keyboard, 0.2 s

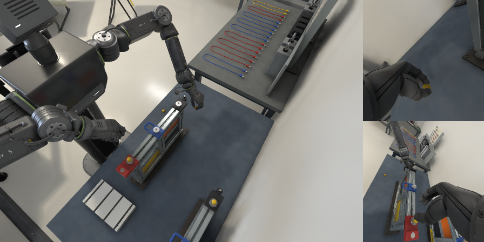R -212 572 278, 0 100 0, 90 0 43, 26, tips 12 20 105, 20 58 105, 6 59 105, -9 34 55, -18 33 50. L 105 901 630, 0 100 0, -82 0 57, 9, tips 13 -28 105, 20 -49 106, 5 -50 106, -8 -33 52, -17 -33 47. Base. Camera 965, 2 86 51, 100 -2 0

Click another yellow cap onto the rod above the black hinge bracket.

L> a5 r54 s12 e2 x9
